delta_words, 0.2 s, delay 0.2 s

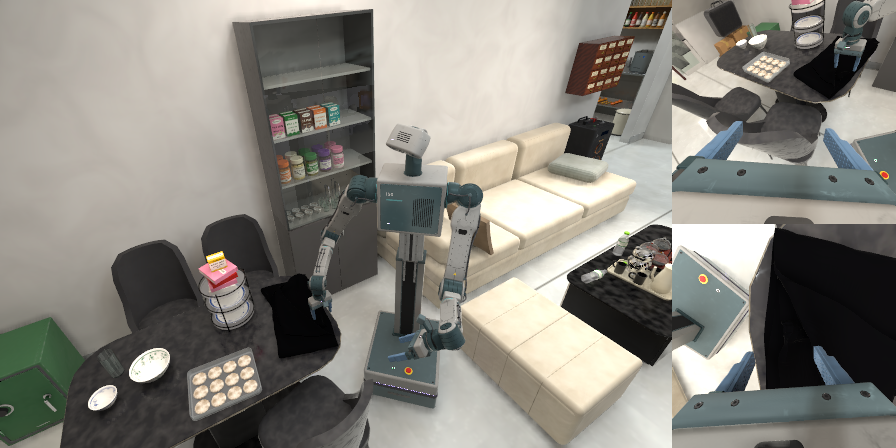R -173 1328 1200, 0 100 0, -88 0 -48, 80. L 141 1063 775, -79 56 23, 45 29 85, 110. Camera 2162, -4 55 83, 100 8 0

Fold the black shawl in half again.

R left 12 up 10 near 3 tipnear 1 cw 12 tipleft 2 open 10 L right 0 tipaway 0
